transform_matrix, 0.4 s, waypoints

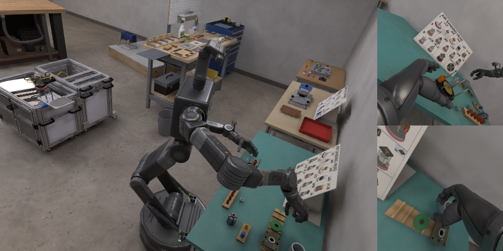R 559 -336 946, -1 0 -100, 96 -29 -1, 31, tips 15 24 124, 24 70 126, 6 70 125, -10 40 66, -21 39 59. L 362 111 903, 19 -98 -9, -98 -19 0, 96, tips 15 12 123, 21 -106 124, 4 -106 125, -13 -107 122, -28 -104 102. Base. Camera 105 -1127 1840, -9 82 -56, 97 21 14
right matrix: 0.286 0.958 -0.014 0.559 0.958 -0.286 -0.002 -0.336 -0.006 -0.013 -1.000 0.946; gripper: 0.031; thumb: 0.015 0.024 0.124; index: 0.024 0.070 0.126; middle: 0.006 0.070 0.125; ring: -0.010 0.040 0.066; little: -0.021 0.039 0.059
left matrix: 0.014 -0.981 0.192 0.362 -0.087 -0.192 -0.977 0.111 0.996 -0.003 -0.089 0.903; gripper: 0.096; thumb: 0.015 0.012 0.123; index: 0.021 -0.106 0.124; middle: 0.004 -0.106 0.125; ring: -0.013 -0.107 0.122; little: -0.028 -0.104 0.102
base: 0.000 0.000 0.000

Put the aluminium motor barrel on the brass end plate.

right matrix: 0.536 0.844 -0.005 0.595 0.844 -0.536 0.002 -0.435 -0.001 -0.005 -1.000 0.919; index: 0.024 0.070 0.125
left matrix: 0.014 -0.981 0.192 0.362 -0.086 -0.192 -0.978 0.111 0.996 -0.003 -0.087 0.903
